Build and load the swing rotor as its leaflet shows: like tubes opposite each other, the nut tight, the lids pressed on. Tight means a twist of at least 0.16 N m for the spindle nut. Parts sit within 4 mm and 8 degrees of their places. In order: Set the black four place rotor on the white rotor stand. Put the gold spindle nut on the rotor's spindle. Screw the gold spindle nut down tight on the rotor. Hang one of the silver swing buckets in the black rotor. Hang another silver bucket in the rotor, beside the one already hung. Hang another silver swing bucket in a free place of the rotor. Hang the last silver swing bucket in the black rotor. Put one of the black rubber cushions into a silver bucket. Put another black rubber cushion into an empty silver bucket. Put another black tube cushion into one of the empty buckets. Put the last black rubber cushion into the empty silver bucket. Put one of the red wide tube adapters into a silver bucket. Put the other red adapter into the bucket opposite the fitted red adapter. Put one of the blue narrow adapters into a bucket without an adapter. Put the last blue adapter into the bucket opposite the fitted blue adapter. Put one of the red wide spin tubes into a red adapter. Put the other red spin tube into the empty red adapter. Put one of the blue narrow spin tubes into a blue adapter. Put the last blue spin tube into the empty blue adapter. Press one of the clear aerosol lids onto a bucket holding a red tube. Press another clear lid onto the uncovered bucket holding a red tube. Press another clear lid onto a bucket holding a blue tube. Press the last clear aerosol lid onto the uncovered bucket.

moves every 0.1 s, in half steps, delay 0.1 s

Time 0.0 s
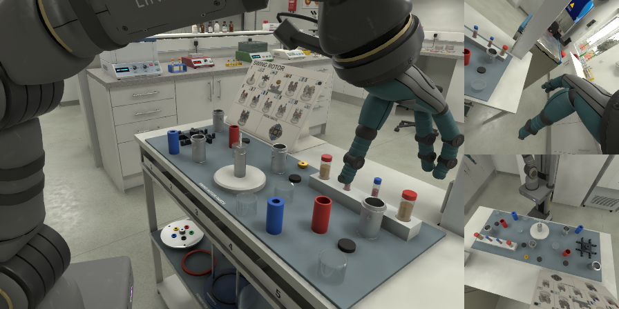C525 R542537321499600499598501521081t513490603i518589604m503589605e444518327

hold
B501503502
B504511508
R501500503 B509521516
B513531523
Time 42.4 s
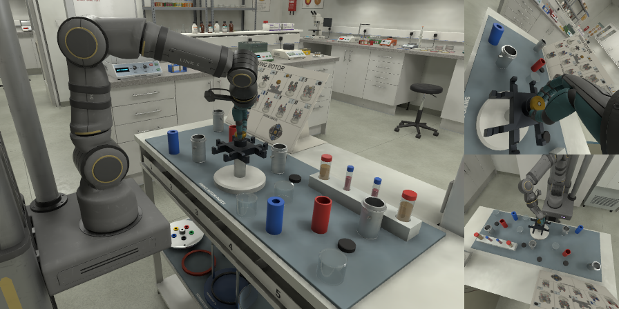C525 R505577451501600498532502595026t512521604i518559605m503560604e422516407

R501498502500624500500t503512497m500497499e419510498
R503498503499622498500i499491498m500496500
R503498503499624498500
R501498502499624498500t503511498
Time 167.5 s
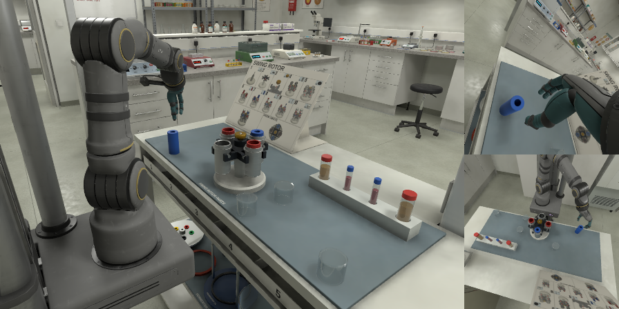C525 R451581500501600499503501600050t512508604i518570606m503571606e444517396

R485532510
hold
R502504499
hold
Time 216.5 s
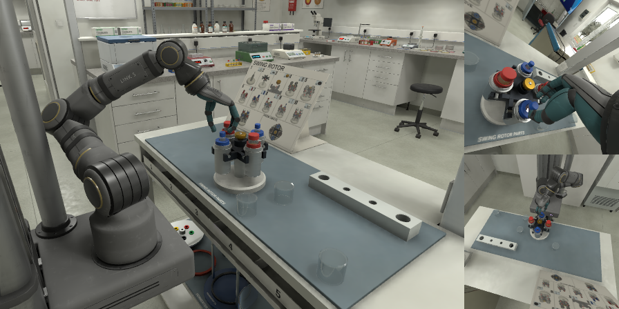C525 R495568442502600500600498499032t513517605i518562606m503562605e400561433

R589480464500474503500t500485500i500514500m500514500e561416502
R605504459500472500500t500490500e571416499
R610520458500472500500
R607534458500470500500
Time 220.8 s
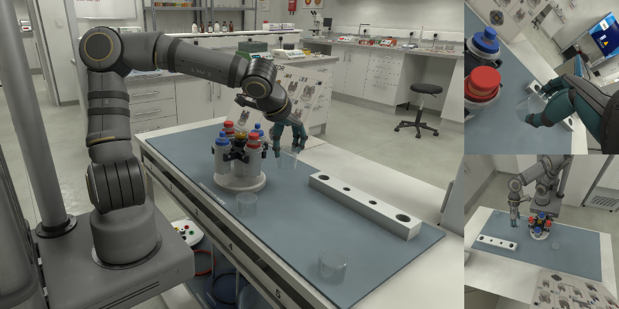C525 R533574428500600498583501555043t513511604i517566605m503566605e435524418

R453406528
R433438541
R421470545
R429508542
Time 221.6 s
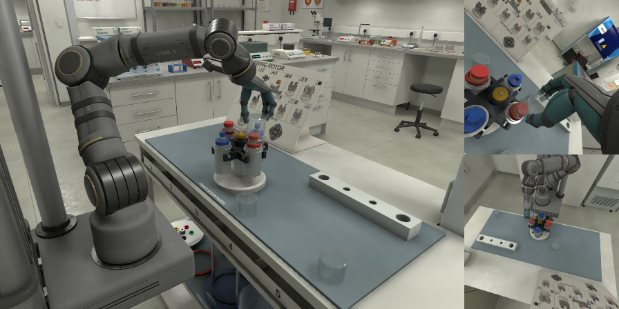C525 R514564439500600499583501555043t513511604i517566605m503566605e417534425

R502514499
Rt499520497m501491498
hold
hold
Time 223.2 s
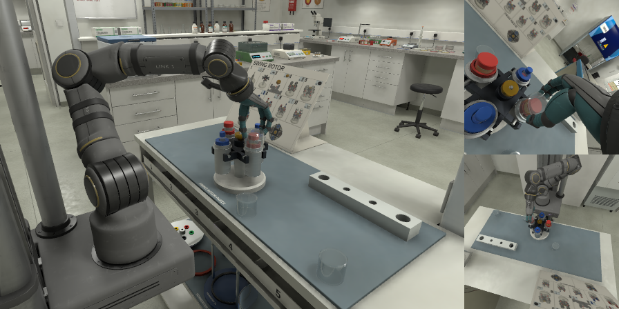C525 R514572440501600497583501555043t512511604i518566605m503566605e415536426

R502516499
R502498499
hold
hold
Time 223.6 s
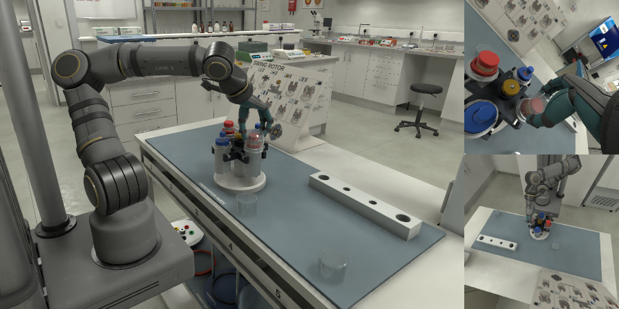C525 R514572440501600497583501555043t512511604i518566605m503566605e415536426

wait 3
R503496500
R503492500
Rt502520497
R502494499
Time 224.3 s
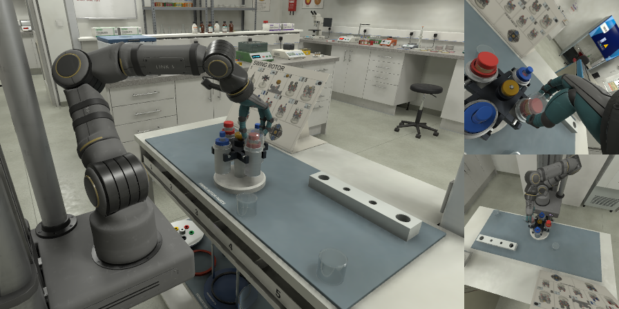C525 R514572440500600497583502555043t512511604i518566605m503567605e416536426

hold
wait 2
R502502499t501510499i500494499m500495499
R502504499t500500499i500500501m500499500
R502504499t500499500i500501500m500501500
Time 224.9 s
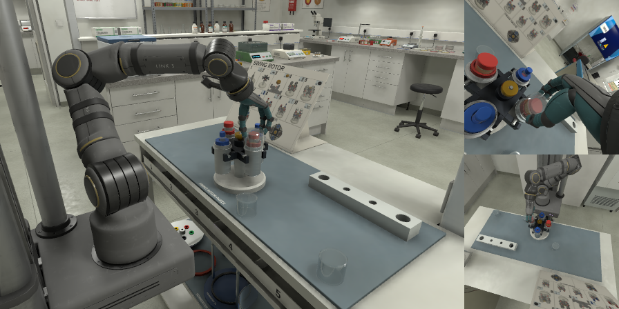C525 R514572440500600497583502555044t513510604i518566605m503566605e415536426

R503498500t500499500i500502500m500502500
R502478499t500499500i500502499m500503500
R502456496500498500500t500501500i500501500m500501500
R498450481500488500500t500495500i500506500m500506500
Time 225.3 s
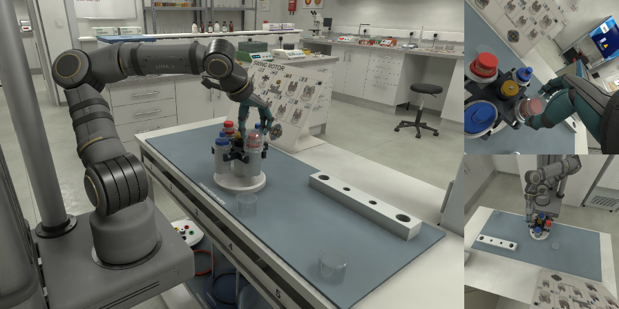C525 R514570440500600497583501555049t513507604i518568605m503569605e416535425

R494458461500476500500t500492500i500510500m500509500
R491478441500468500500t500493500
R491496428500464500500
R490512423500462503500
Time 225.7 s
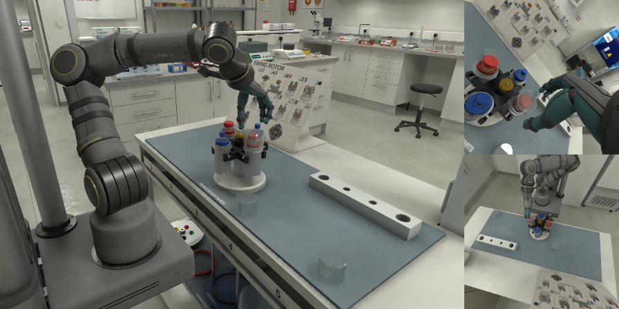C525 R512563432502600497574501568064t512501604i518577605m503577605e418530419

R488524425500460503500e531476481
R489542432500460503500e537484498
R491556443500460500500e543488506
R495568458500460500500e547488504
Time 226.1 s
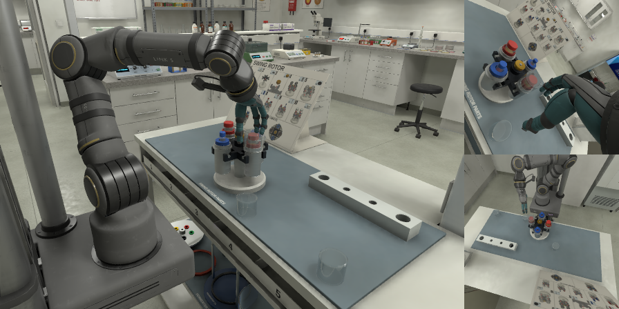C525 R509569419501600497554501584065t512500604i518578605m503578605e424526417

R496572470498460501500e550488501
R499570480500460503500e552486494
R500566487500460503500e552482484
R501560492501462502500
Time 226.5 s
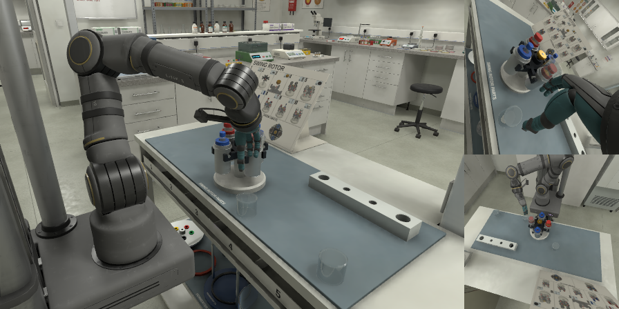C525 R508582413501600498530501595065t512500604i518578605m503578605e434523416

R502552496500462500500
R500544500500466500500
R501536502500474500500
R501522502500484500500
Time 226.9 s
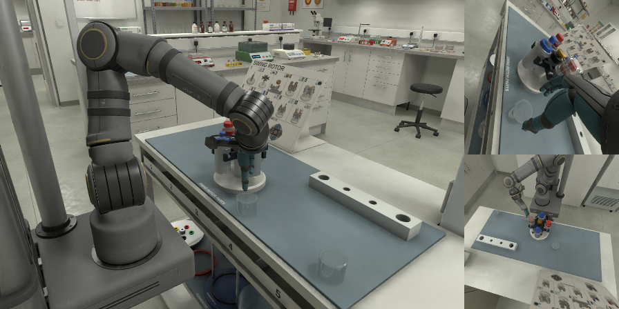C525 R508592413501600499507501600065t512500604i518578605m503578605e441519408

hold
hold
hold
R503518497
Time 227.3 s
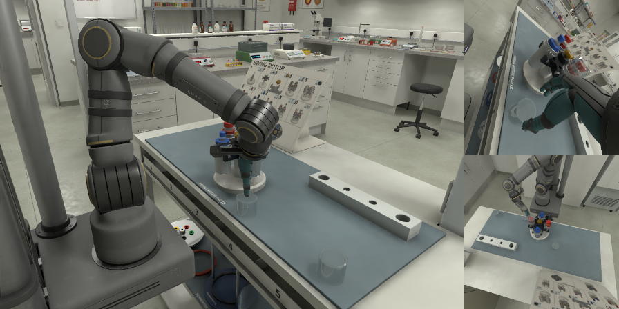C525 R508594413501600499502501600065t512500604i518578605m503578605e442519406

R506536498498502501500
R504544499
R503540500
R500530500
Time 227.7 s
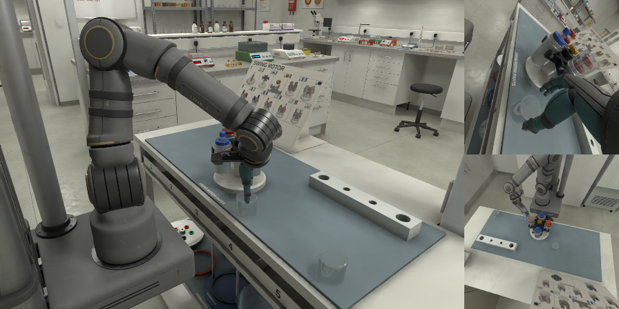C525 R508600413501600498503502600065t512500604i518578605m503578605e445518402

R502520499t500504500i500496500m500497500
R502512499t500510500i500491500m500492500
Rt500514500i500487500m500488500
Rt500513500i500487500m500488500
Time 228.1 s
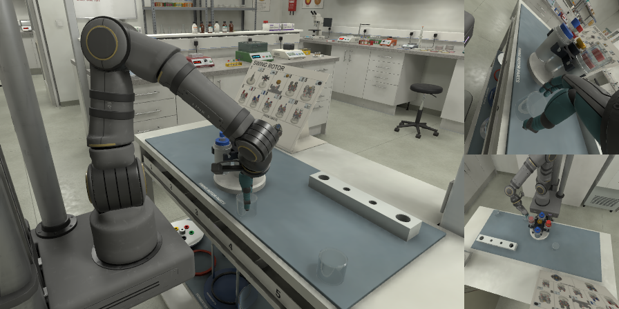C525 R508604413501600498503502600054t513506604i518572605m503573605e446517399

R501500502t500503500i500498500m501500500
Rt501509500i500496500m500501500
Rt501517498i499492499m500498499
Rt501519497i499489499m500495499
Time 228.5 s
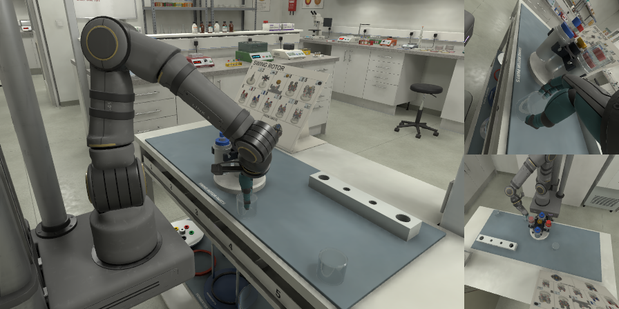C525 R508604413501600498503502600046t513510605i518568605m503569605e446517399

Rt501520497i499485498m500493499
Rm501492499
hold
R500502500
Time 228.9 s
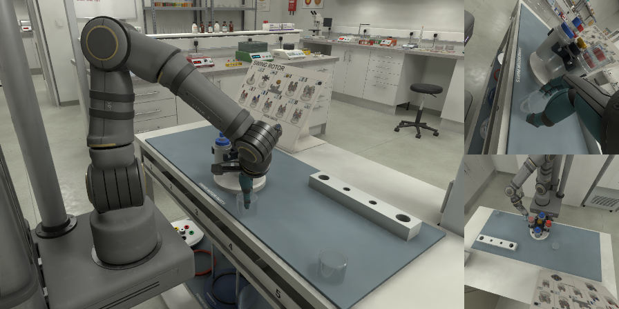C525 R508604413501600498503502600044t512512605i518568605m504568605e446517399

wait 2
R500478500
R502452499
R503424500500502500500
R501406502501504502500
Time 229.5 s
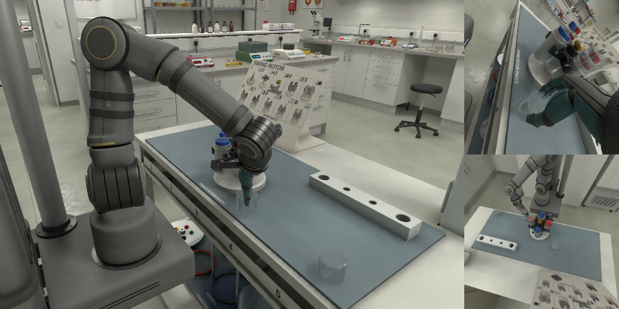C525 R508598413501600498503502600044t512511605i518567605m504568605e443519406

R501390502501506502500t503520496e469514541
R500382503501506502500e473512530
R499378511500506500500e476510524
R495380522501506502500e479512522
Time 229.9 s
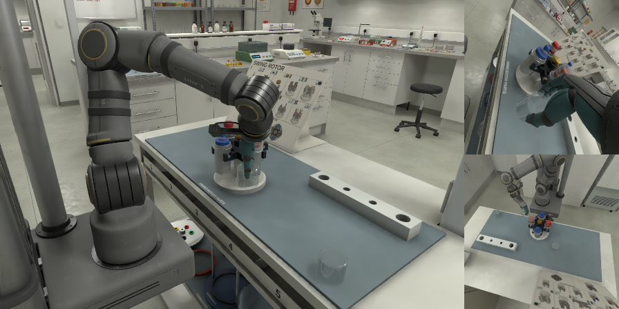C525 R508578413501600498507501600043t513512605i518567605m504568605e437521413

R489392547501506502500e476514524
R485410571501506502500e473518527
R480438596501506502500e464522532
R474464611501506502500
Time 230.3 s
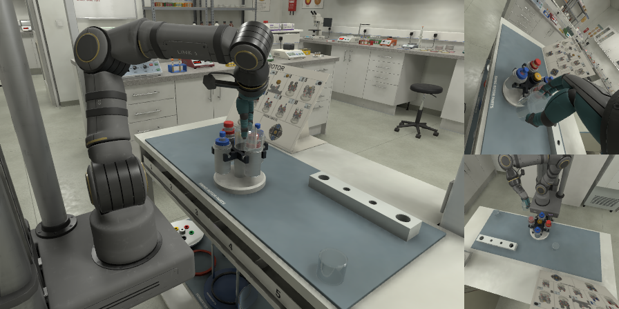C525 R506559423501600498511502599043t513512605i518567605m504568605e432525418

R472488618501506502500
R471500621501506502500
R473508619503508500500t500520496m500494499
R475514613
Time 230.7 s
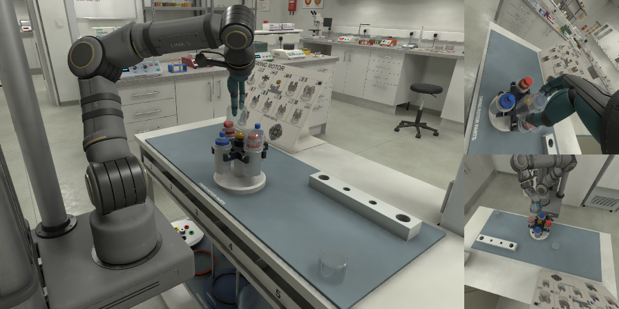C525 R500556445500600498515502599043t513512605i518567605m504568605e424531424

R478526594502506499500
R485538574500506500500
R491548543
R497546518
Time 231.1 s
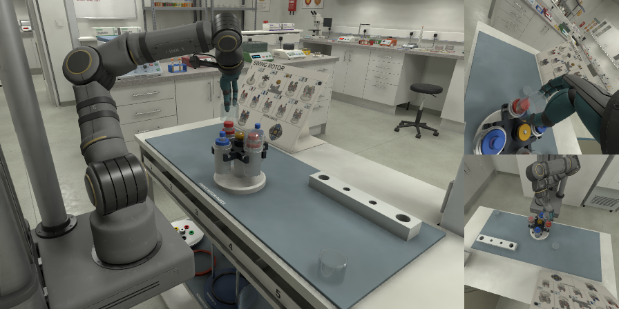C525 R496562462500600498519502598043t512512604i518567605m503568605e420536428

R500532503
hold
hold
hold
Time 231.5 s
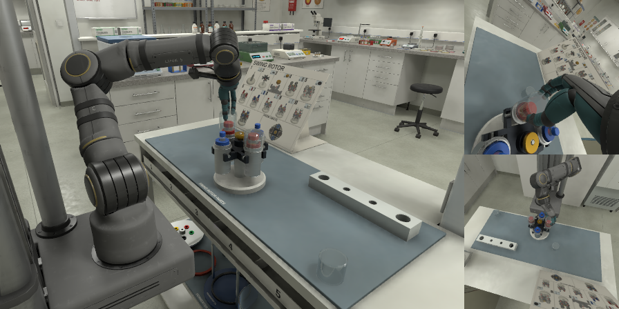C525 R496567463500600498519502598043t512512604i518567605m503568606e418536428

hold
hold
hold
R504498499
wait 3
R502500499
R503504497
R502510496
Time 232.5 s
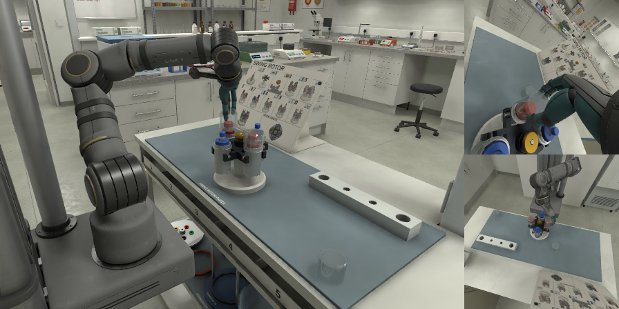C525 R496567463500600498519502598043t512512604i518567605m503568606e419536428

R500512497
R500514497
R502512499
R502512499
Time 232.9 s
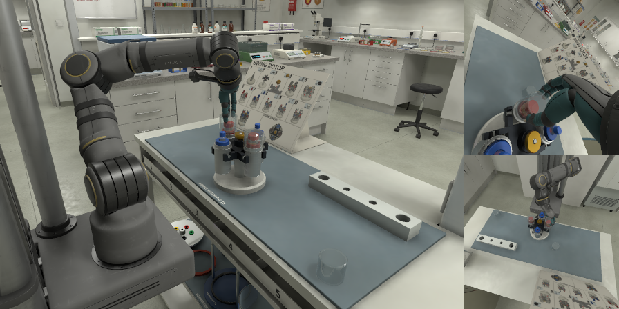C525 R496570463500600498519502598043t512512604i518567605m503568606e418537428

R502512499
R502512499
R503512500
R502512499
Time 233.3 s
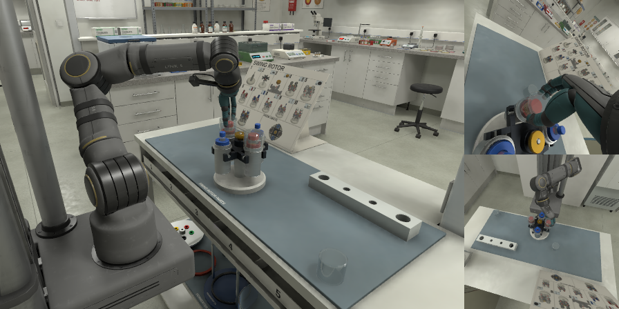C525 R496572463500600498519501598043t512512604i518567605m503568605e418537429

R502514499
R502516499
R503498500
Rt503520497
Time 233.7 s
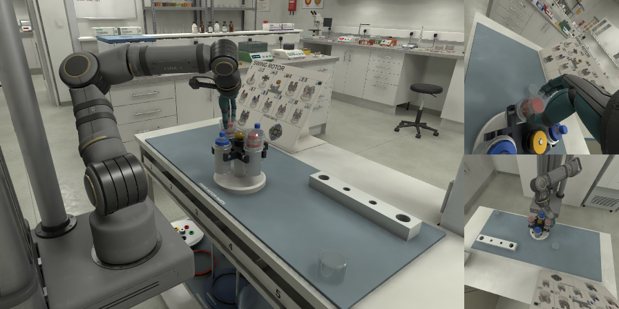C525 R496573463501600499519501598043t512512604i518567605m503568605e418537429

hold
R502500499500500500500
hold
hold
R502496499
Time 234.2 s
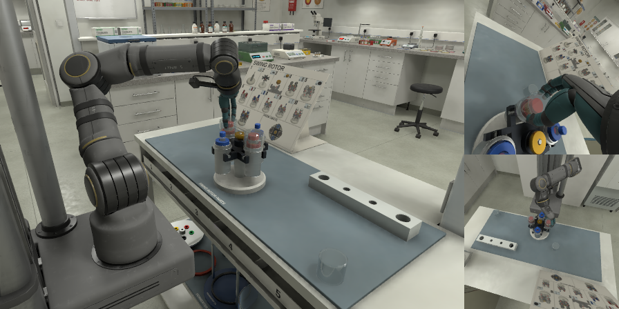C525 R496572463501600498519501598043t512512605i518567605m503568605e418537429

R502492499
R502492499
hold
hold
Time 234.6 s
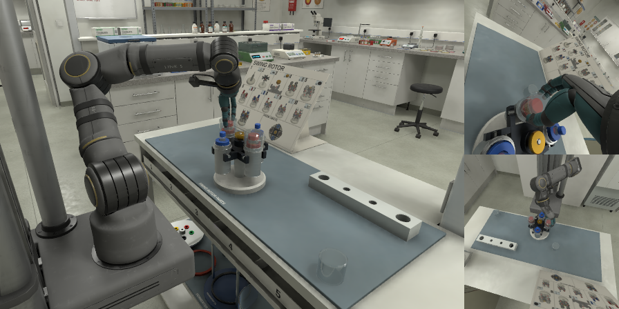C525 R496572463500600498519501598043t513512605i518567605m503568605e418537428

hold
R502500499t501510499i500493499m500497499
R500502500t500501500i500500501m500499500
R500504500t500499500i500501500m500501500
R502498499t500499500i500502500m500502500
R503476497t500498500m500502500
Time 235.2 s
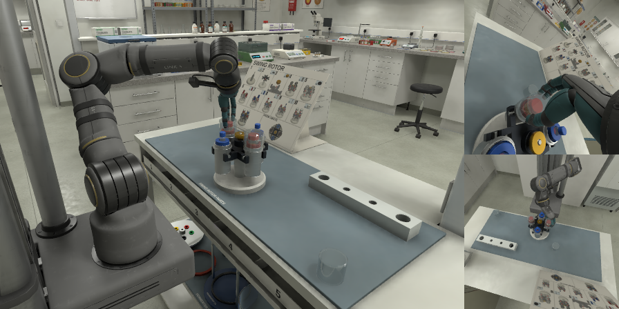C525 R496572463501600498519501598047t512510605i518569606m503569606e417537428

R506456501500502500500t500499500
R509450518500512500500t500494500i500506500m500506500
R516460539500524500500t500491500i500508500m500508500
R520478561500532500500
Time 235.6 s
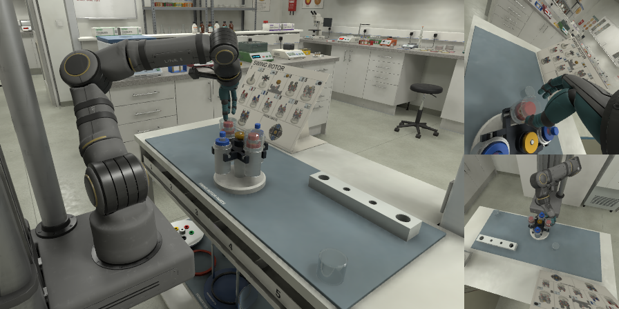C525 R497565465501600498524502597054t512506605i518573606m503573606e419537429

R525494575500536500500t500496500
R527508581502538499500
R525518582502540499500e507544541
R526534577502540499500e505550542
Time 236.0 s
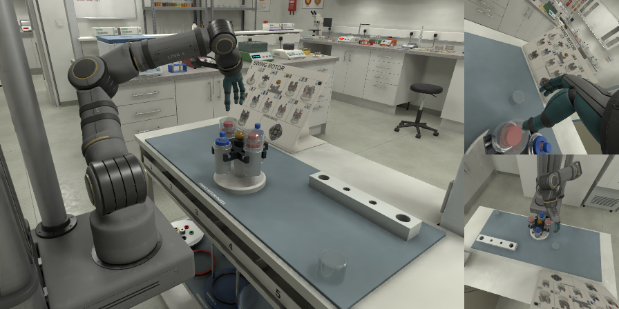C525 R501564479500600498546502589065t512500605i518578606m503578606e420543435

R522548569502540499500e501554540
R521564555502540499500e494556533
R515574542502540499500e487560528
R511576527502540499500e482560522
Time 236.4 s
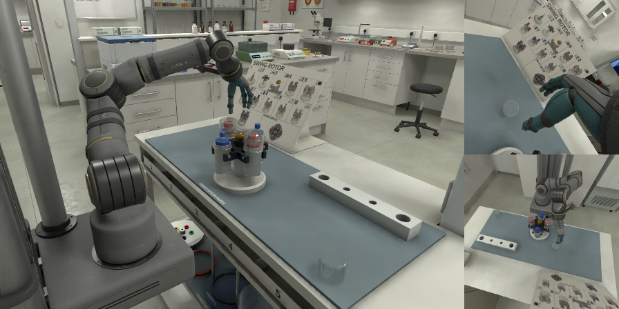C525 R505574491500600498567502574065t512500605i518578606m503578606e420553442

R507574515502540499500e478558518
R504566505502540499500e477556513
R503558500502538499500e480552511
R502548499500534500500e486546508
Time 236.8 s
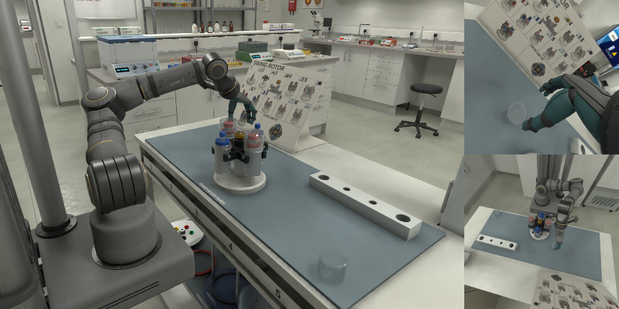C525 R506587494500600499584501554065t512500605i518578606m503578606e416563445

R502538499500528500500
R502522499500516500500
hold
hold
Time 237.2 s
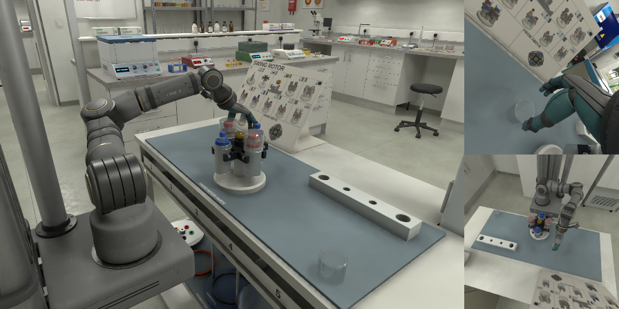C525 R506593494500600499591501541065t512500605i518578606m503578606e415568446

R502500499500500500500
hold
R502502499
R500518500
R499534498
R499544498
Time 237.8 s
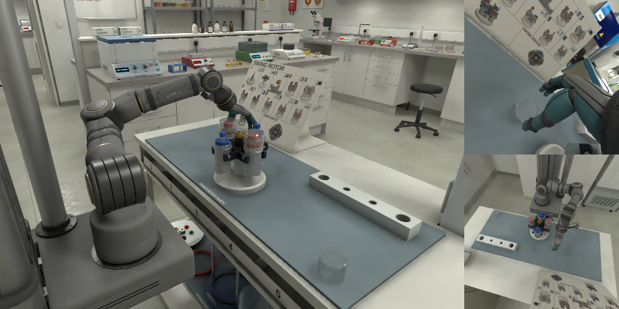C525 R506596494500600499591501540065t512500605i518578606m503578606e414569446

R502540499
R502532499
R502520499t500501500i500498500m500498500
R502512499t500507500i500493500m500492500
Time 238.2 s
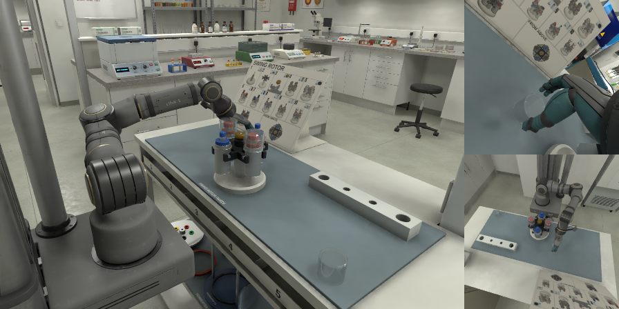C525 R506603494500600499591501540065t512500605i518578606m503578606e413571445

R502506499t500510500i500489500m500488500
Rt500510500i500489500m500488500
Rt500510500i500490500m500495500
Rt500498500i499500500m500499500
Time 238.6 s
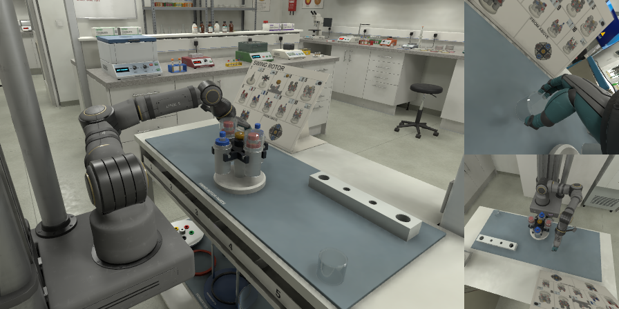C525 R506604494500600499591501540046t512508605i518567606m503567606e413572445

Rt501506499i499497499m500498499
Rt501514498i499492498m501495498
R502496499t501520497i500488498m501494498
R502478499t501518498e503496500
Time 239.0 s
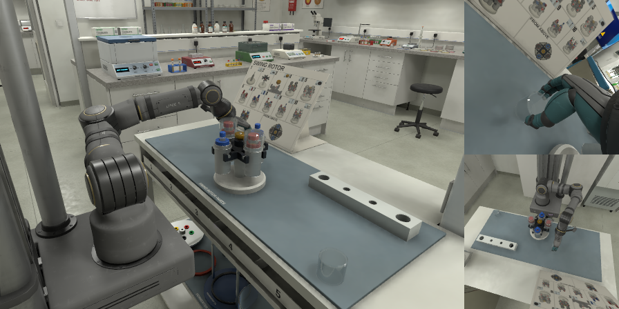C525 R506604494500600499591501540044t513509604i518566605m503566605e413571445

R502454499500496500500t501520497i500486498m500491499e508484501
R503428497500486503500e514464499
R505408493500476503500e519446495
R509394482500470500500i499487498m500492498e524434491
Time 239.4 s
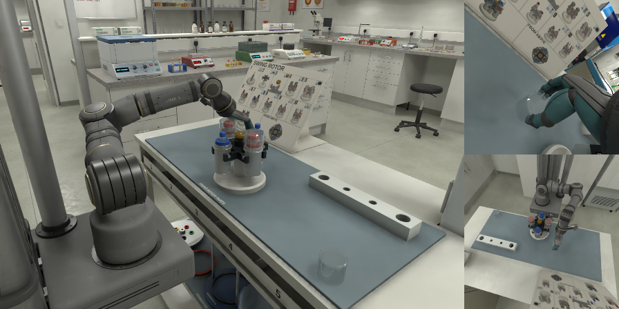C525 R506595494499600498589501545043t513510605i518566605m503565605e415566445

R513386469500468500500e527428486
R520390451500468500500e529426482
R524398434500468500500e532426477
R527412419500470500500e531430472
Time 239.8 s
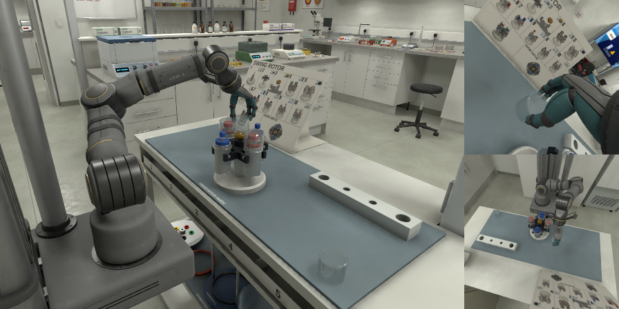C525 R508574488500600498578501563043t513509605i518566605m503565605e421552442

R531424408501470502500e536432468
R535440400500470503500e541436467
R537456399498470501500e542440466
R531490414498472501500e534456472
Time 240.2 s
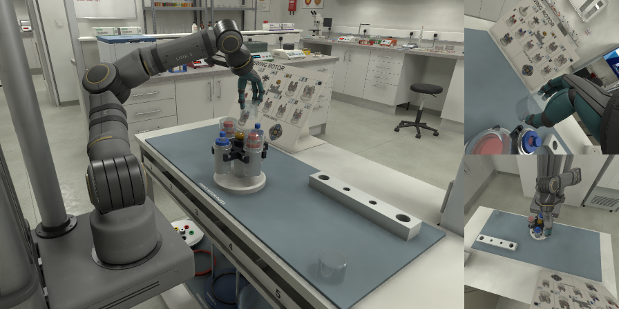C525 R514561471500600499564501577043t513509605i518566605m503565605e428540436

R523522433500476500500
R514542463500484500500
R507544484
R502530496
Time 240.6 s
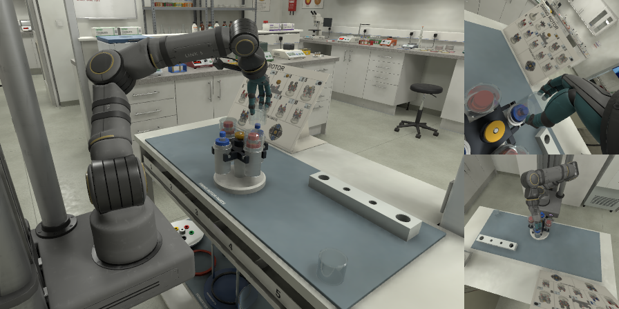C525 R517564460500600499553501585043t513509605i518566605m503565605e430536433

hold
hold
hold
R503500500
R501504502
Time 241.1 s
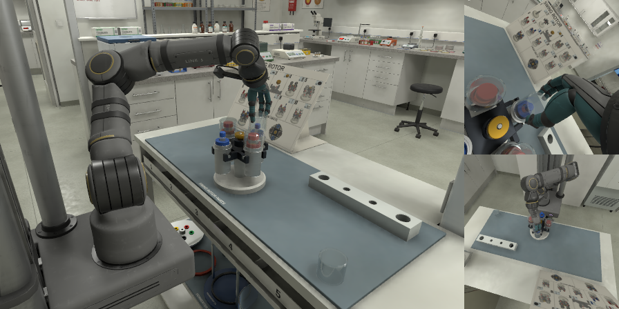C525 R517567459500600498553501585043t513509605i518566605m503565605e430537433

R500508503499500498500
R497512503
R498512501
R500512500
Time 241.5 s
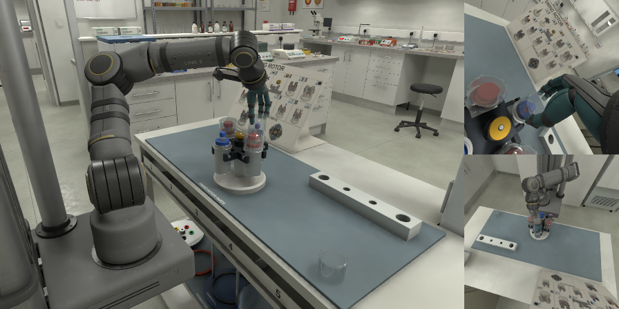C525 R517569460501600498553502585043t513509605i518566605m503565605e429537434

R502512499
R502512499
R502512499
R502514499
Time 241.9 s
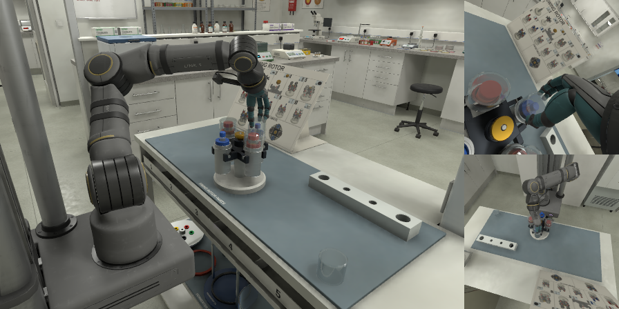C525 R517571460501600498553501585043t513510605i518566605m503565605e428538434

R502516499
R502514499
R502514499
R502498499
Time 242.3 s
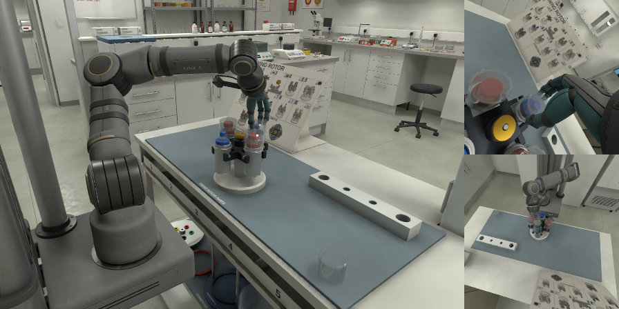C525 R517573460501600498553501585043t512510605i518566605m503565605e428538434

hold
hold
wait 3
R500496500
R500494500t500520497
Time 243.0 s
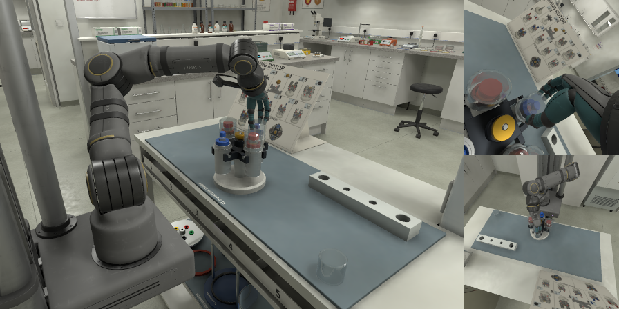C525 R517573460501600498553501585043t512510605i518566605m503565605e428538434

R502492499
R502494499
hold
hold
